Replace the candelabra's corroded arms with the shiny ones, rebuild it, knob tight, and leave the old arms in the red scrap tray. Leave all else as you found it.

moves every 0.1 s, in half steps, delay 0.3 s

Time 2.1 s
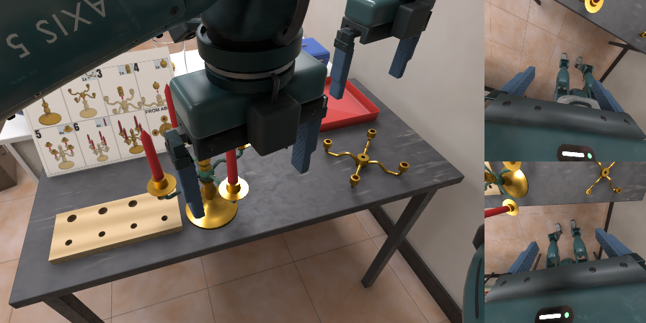C545 R549561354499600503589499545110e623503357 L503560299499600500589501546110e449521251

hold
R504500501
R511500504500502500492
R526500512500506500500
R539500516500510500489
R554498522500512500500
R565498526500514500492
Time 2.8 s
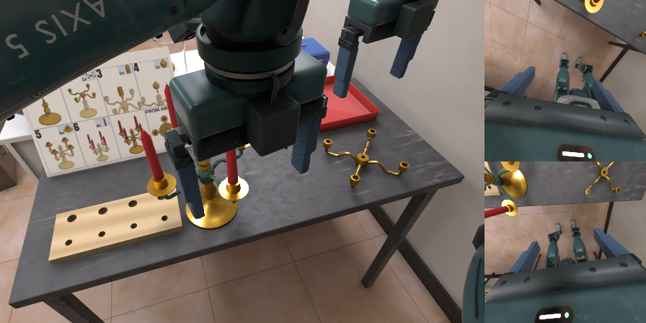C545 R550561354499600503590499544102e624504357 L503560299499600500589500546110e449521251

R569500527500514500500e567510493
R568500529500514500491
R570500530500516500500
R572500529501516498491
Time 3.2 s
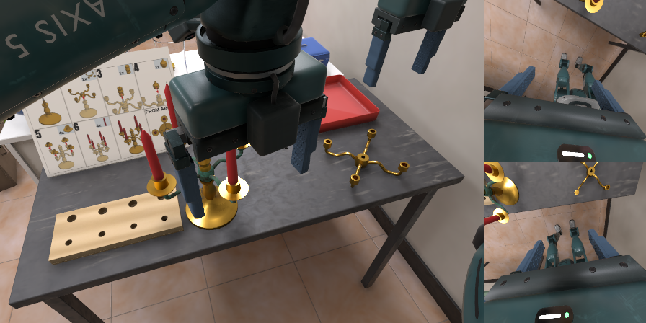C545 R561561359499600503593500536086e636506357 L503560299499600500589500546110e449521251

R571500528499514497500e560518482
R571500528498514499494
R565500526500514500500
R556500523501512498500
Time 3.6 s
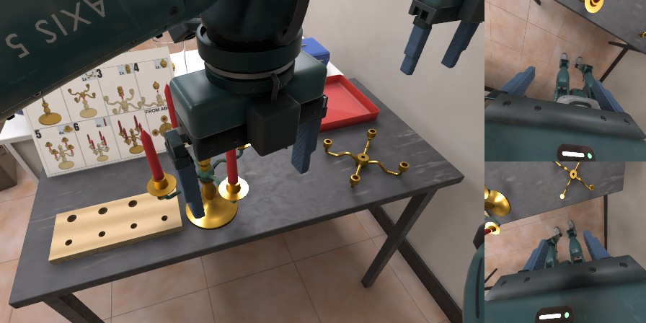C545 R579561366500600503597500524068e651510354 L503560299499600500589500546110e449521251

R541500515501510498500
R526500510
R513500505500502500500
R503500503500502500503
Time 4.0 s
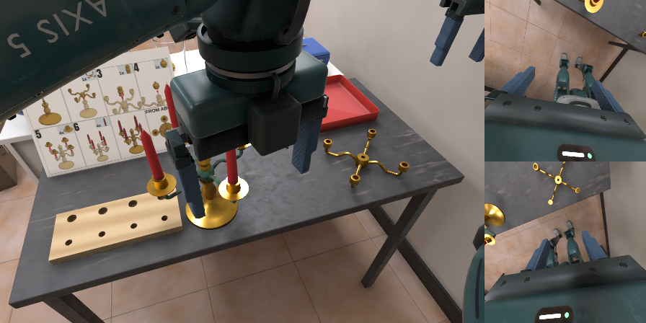C545 R591561371500600503599500515062e662515350 L503559299499600500589500546110e449521251

hold
R500502500501500498495
hold
R500500500500500500500
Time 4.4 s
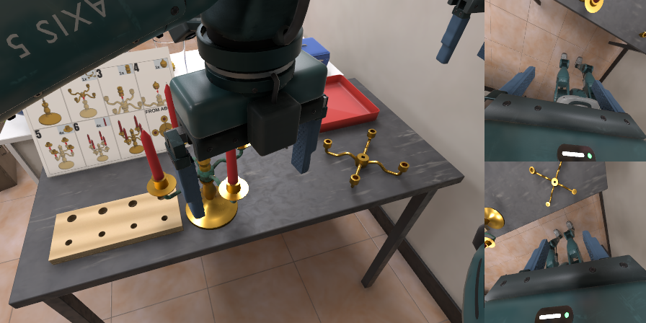C545 R595561372500600503599500512065e665517349 L503559299499600500589501546110e449521251

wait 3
L502500501
L509502499500498496500
L520506497497492486500
L534508493496486477500
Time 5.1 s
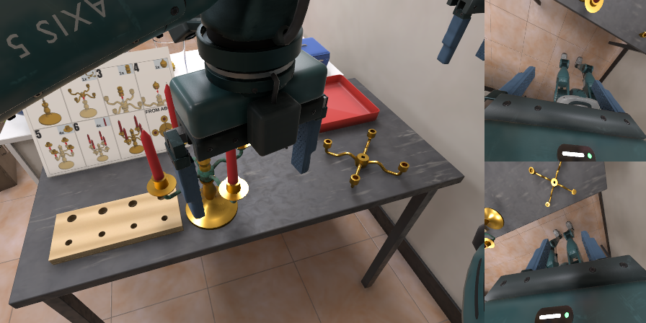C545 R595561372500600503599499512060e665517349 L503560299499600500589501546110e449521251

L548508490493482468500
L560504488489476460500
L571498488486470452500
L580488487480464446500e489538490
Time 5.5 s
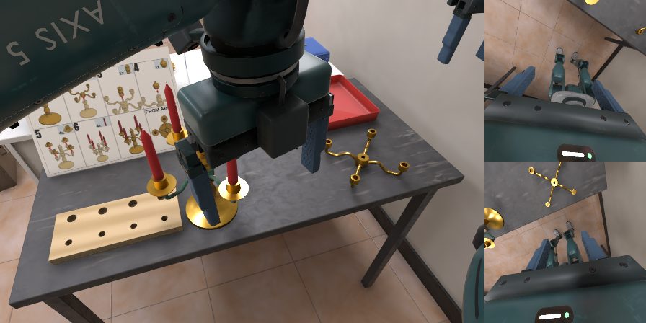C545 R595561372500600503599499512060e665517349 L508561299509600498586493551110e448523251

L585474489472458438500
L583456494463450433500
L577438501454446428500e491546478
L566424512443442424500
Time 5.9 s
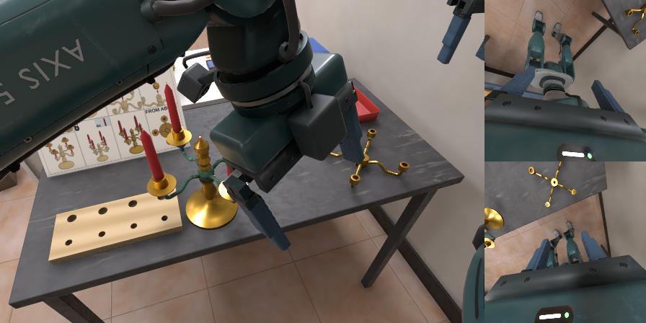C545 R595561372500600503599499512060e665517349 L523560296544590494566473570110e446529249

L548414526431440421500
L525408541421440420500e497546469
L499408559413442419500
L470420574407444417500e499542461
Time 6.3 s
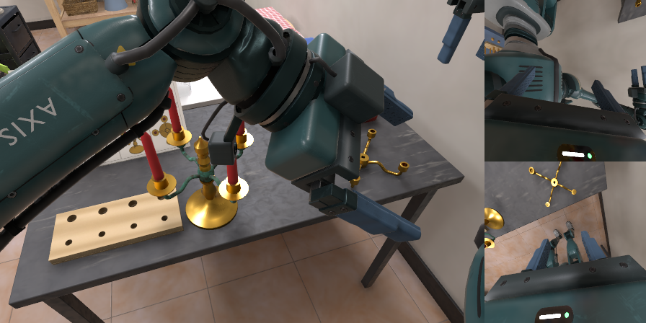C545 R595561372500600503599499512060e665516349 L540547296585552496517480597110e444538244

L445440586401446415500
L424466591398448413500
L408496594398450413500e505530457
L397530588400454414500
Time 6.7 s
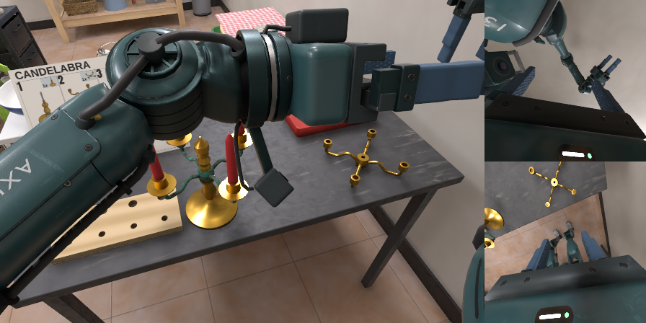C545 R595561372500600503599499512060e665517349 L542530307598505518482536591110e444546237

L391560575401456415500
L395584559406456419500
L403604539409456422500
L414616519416458428500
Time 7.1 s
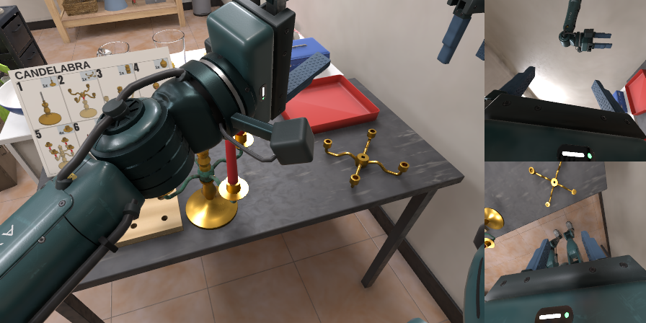C545 R595561372500600503599499512060e665516349 L521526329570477567510597523110e445552228

L427620501424460436500
L442618485430462442500
L455610471438464449500
L466596464445466458500
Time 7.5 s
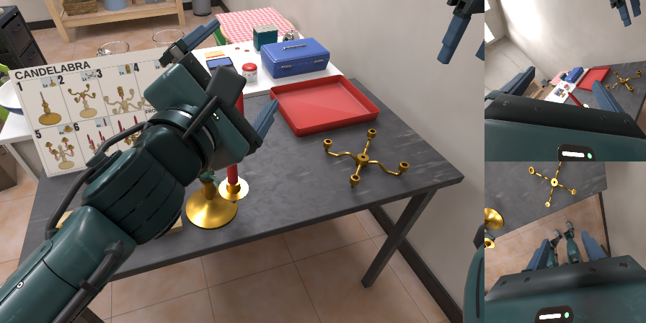C545 R595561372500600503599499512060e665516349 L499548338535503593565571473110e447555219

L475582463453472466500
L483566464461478473500
L490550469469482480500
L493534478479488488500
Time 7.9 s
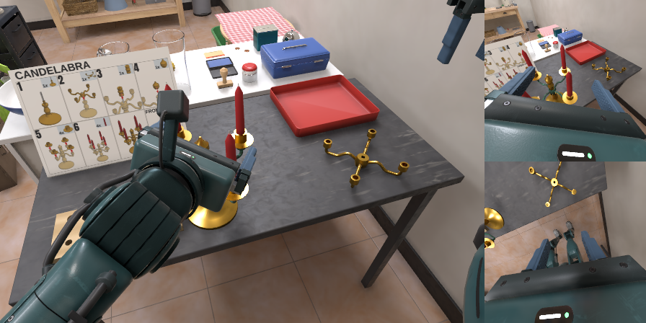C545 R595561372500600503599499512060e665516349 L489573332517538591593524472110e448553214

L496518488489494494500
hold
L500502500498500499500
hold
